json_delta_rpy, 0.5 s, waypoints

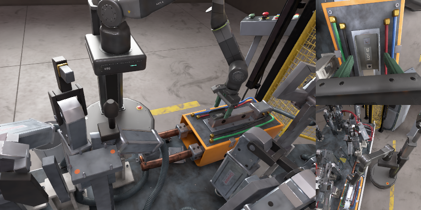R 480 417 688, 1 0 -100, -100 0 -1, 72. Camera 1005 -216 1352, -66 35 -67, 38 92 10

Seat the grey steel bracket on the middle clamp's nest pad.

{"arm": {"position": {"x": -0.2, "y": 0.0, "z": -14.4}, "rotation": {"roll": 0.0, "pitch": -0.1, "yaw": 0.0}, "grip": 0.29}}
